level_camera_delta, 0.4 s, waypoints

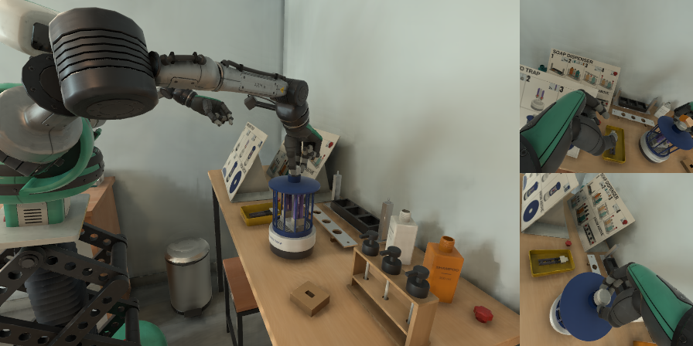R 94 205 654, -1 100 0, 51 0 86, 21, tips 13 28 124, 24 66 126, 6 63 124, -10 40 62, -21 40 55. L -120 116 906, 51 64 -57, -75 0 -67, 17, tips 15 -25 124, 16 -69 125, 7 -43 74, -10 -40 66, -22 -39 60. Camera 442, 0 31 95, 100 0 0

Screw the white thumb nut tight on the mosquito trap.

R500498504500576499486t503508498i499495499m500498500r500500497l500500498 L500500501500500500501t500499500i500500500m499500500r500500499l500501499
